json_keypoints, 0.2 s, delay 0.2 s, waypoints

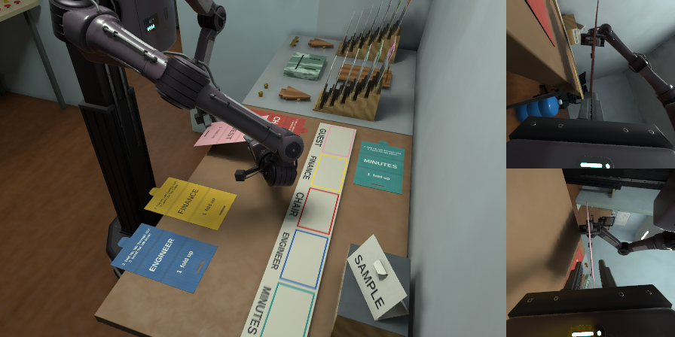R 432 -69 102, -64 73 -23, -34 0 94, 30. L 232 65 29, 47 -87 17, -35 0 94, 0. Base. Camera 728 -905 783, -24 71 -66, 95 33 0
{"right": {"points": [508.4, -157.2, 130.1, 440.2, -69.5, 78.5, 423.0, -69.5, 125.4]}, "left": {"points": [175.7, 168.8, 7.9, 228.1, 64.6, 38.2, 235.2, 64.7, 19.3]}, "base": [0.0, 0.0, 0.000]}

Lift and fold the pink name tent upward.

{"right": {"points": [495.4, -143.6, 125.9, 427.4, -55.7, 74.2, 410.2, -55.6, 121.0]}, "left": {"points": [176.2, 168.5, 8.4, 228.7, 64.4, 38.8, 235.8, 64.5, 19.9]}, "base": [0.1, -0.3, 0.000]}
